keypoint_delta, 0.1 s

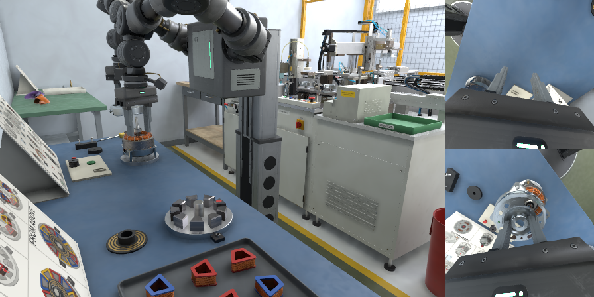R -344 171 1130, -1 100 0, 100 1 -9, 37. L -241 216 886, -1 100 -1, -61 -1 -79, 50. Base. Camera 390, 0 30 96, 100 1 0

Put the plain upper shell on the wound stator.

R528517498511500500492499501 L500500500 B500500500
